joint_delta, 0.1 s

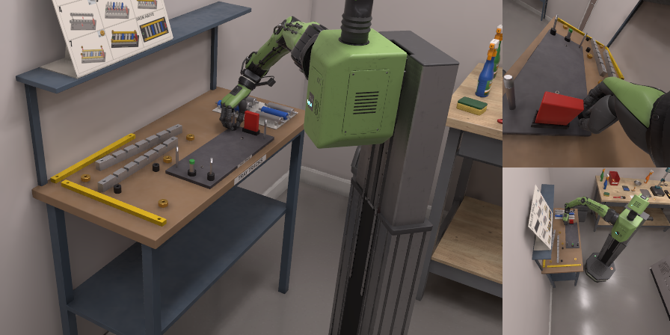R joints -58 76 43 63 59, 148 -658 23, 0 4 -100, 92 38 2, 15, tips 15 33 124, 24 62 125, 6 62 125, -10 42 56. Torso joints 780. Base. Camera 641 1253 964, -25 -84 -49, -97 26 5

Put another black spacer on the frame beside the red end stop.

R501499501498499486t500507498i499496499m500497499r500500500
